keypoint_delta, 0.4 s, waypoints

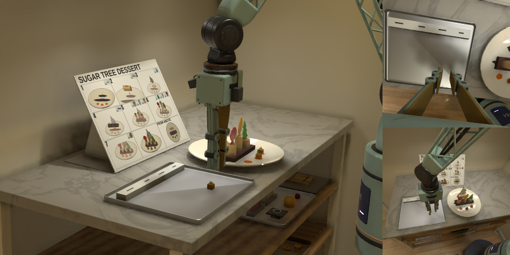R 88 527 1636, 1 100 2, 48 -2 88, 25. Base. Camera 608, 1 26 97, 100 -4 0

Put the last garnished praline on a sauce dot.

R489522478498500498498501498 B500500500
